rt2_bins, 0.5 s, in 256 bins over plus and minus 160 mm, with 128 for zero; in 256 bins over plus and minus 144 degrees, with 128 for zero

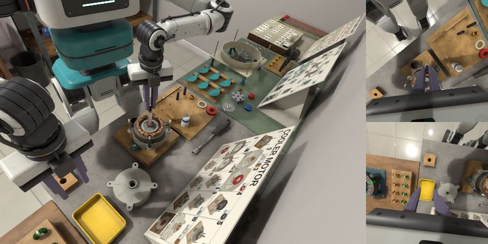R 551 -281 170, 0 0 -100, -20 98 0, 40. L 388 31 117, 0 0 -100, 29 96 0, 11. Base. Camera 815 -254 654, -43 48 -76, 62 77 13

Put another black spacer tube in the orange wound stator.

0 128 128 128 128 128 128 175 128 128 116 128 128 128 203 128 128 128
